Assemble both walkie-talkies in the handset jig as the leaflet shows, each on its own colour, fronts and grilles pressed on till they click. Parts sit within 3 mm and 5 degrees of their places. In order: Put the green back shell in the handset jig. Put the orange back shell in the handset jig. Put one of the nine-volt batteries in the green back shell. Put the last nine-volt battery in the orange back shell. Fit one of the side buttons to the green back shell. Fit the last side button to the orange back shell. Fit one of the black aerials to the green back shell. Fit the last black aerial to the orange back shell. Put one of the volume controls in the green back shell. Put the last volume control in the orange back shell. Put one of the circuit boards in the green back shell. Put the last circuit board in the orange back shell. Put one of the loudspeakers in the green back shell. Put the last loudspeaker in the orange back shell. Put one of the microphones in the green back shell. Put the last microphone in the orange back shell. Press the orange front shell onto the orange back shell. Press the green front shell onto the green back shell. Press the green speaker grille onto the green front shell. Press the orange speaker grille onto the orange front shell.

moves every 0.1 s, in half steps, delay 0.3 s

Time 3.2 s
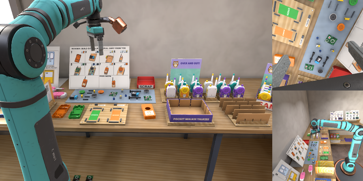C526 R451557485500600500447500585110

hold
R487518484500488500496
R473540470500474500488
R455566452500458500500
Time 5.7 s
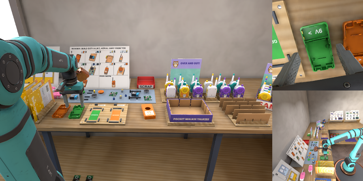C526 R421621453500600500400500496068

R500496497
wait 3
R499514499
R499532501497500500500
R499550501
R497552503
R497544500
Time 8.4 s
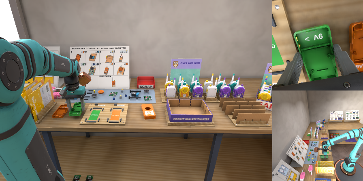C526 R424625453500600500400500497057

R574516469500506497500
R552524479
R527522487
R513512493499500499500
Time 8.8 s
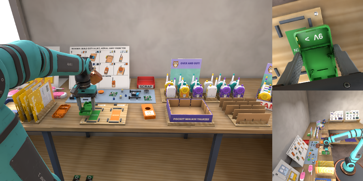C526 R440622446499600499400499502057

hold
hold
hold
R499506499
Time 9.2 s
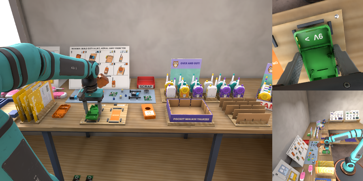C526 R447626444500600499400500504057

R497512500
R497518500
R499516499
hold
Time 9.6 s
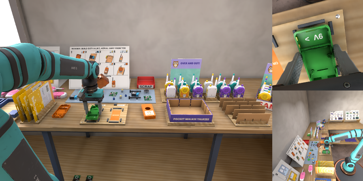C526 R447627444500600498400500504057

hold
hold
hold
R499498499501500501514
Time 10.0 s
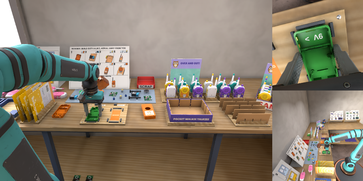C526 R447629444500600498400500504057

R499498499501500501504
R499500499
hold
hold
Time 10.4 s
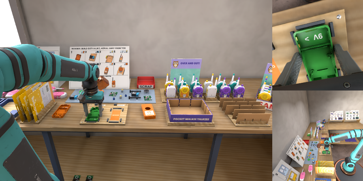C526 R447629444499600499400499504070

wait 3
R499472499
R494448500500500500504
R470432510
R441438520
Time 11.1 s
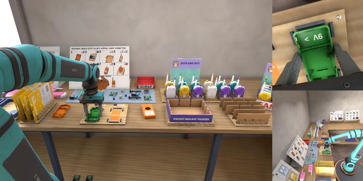C526 R447629444499600499400499504061

R412454531
R394470538501500499500
R385486541
R382494543
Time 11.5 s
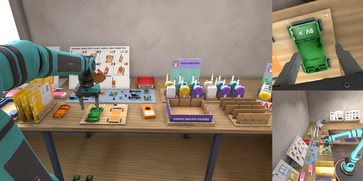C526 R441619446499600499400499504065

R384500542500500500504
R387504542
R391510538
R399516535
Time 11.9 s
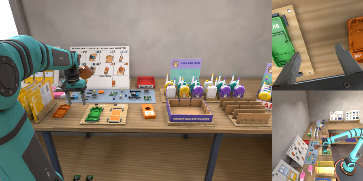C526 R422617453501600499400501504065

R419526527
R443532520
R467526510500500503503
hold
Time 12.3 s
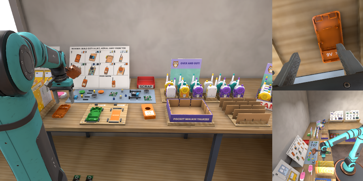C526 R404619460501600499400501503069

R496502499501500501496
hold
hold
hold
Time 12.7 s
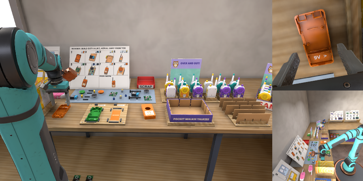C526 R399623462500600499400500503071

hold
R500520500
R500542500
R500552500
R500542497
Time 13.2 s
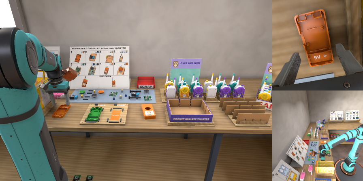C526 R399623462500600500400500503068

R500524497
hold
hold
R500498497500500500483
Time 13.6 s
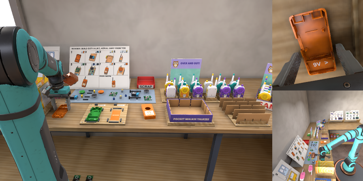C526 R399631462500600499400500503068

hold
hold
hold
R499498499500500500493
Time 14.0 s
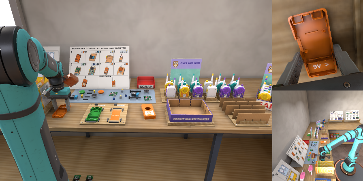C526 R399632462500600499400500503057

R499498499500500500504
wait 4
R500484497
R503468497500502500500
R514448494501516501500
R528438492500534500500
R547444485500556500500
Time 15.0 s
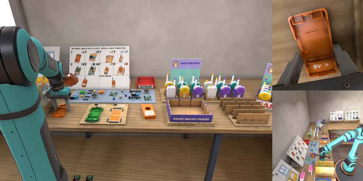C526 R399631462500600499400500503057

R558456482501572499500
R568476480500580497500
R568486480499582499500
R571494480499584499500
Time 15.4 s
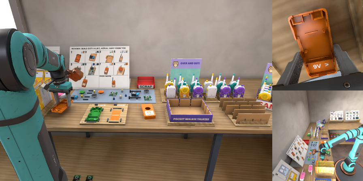C526 R404622461499600499403499525057

R569496479499584499500
R569498479500584497500
R569498479500584497500
R571498480499584499500
